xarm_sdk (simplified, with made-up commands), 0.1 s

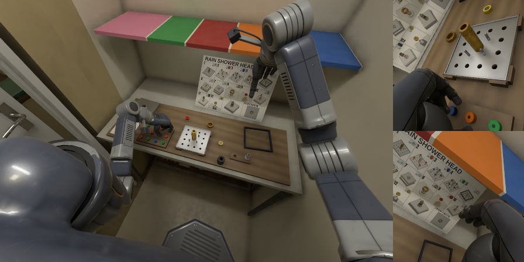R 592 17 372, 0 0 -100, 100 0 0, 96, tips 15 -12 123, 21 106 124, 4 106 125, -13 107 122, -28 104 102. L 472 361 58, 0 0 -100, -77 64 0, 21, tips 15 -22 124, 15 -72 125, 6 -43 74, -10 -40 66, -21 -39 60. Camera 103 31 689, 56 23 -80, 39 -92 0
right.set_servo_cartesian([591.6, 17.2, 371.9, -179.9, 0.1, 90.0])
right.set_gripper_position(850)
right.move_thumb(14.9, -11.9, 123.1)
right.move_index(21.1, 105.6, 124.2)
right.move_middle(3.9, 106.2, 125.3)
right.move_ring(-12.6, 106.7, 121.6)
right.move_little(-28.2, 104.3, 102.2)
left.set_servo_cartesian([471.6, 361.4, 57.9, 180.0, -0.1, -130.0])
left.set_gripper_position(186)
left.move_thumb(14.8, -21.6, 124.1)
left.move_index(14.9, -71.9, 125.1)
left.move_middle(6.2, -43.4, 74.5)
left.move_ring(-9.7, -40.3, 66.1)
left.move_little(-21.2, -39.3, 59.8)

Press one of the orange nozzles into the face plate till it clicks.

right.set_servo_cartesian([591.5, 17.2, 371.9, -179.9, 0.1, 90.1])
left.set_servo_cartesian([471.4, 360.6, 54.7, 179.8, 0.4, -130.0])
left.set_gripper_position(189)
left.move_thumb(14.6, -21.5, 124.1)
left.move_index(14.8, -72.0, 125.1)
left.move_middle(6.2, -43.4, 74.6)
left.move_ring(-9.7, -40.4, 65.3)
left.move_little(-21.0, -39.3, 59.9)
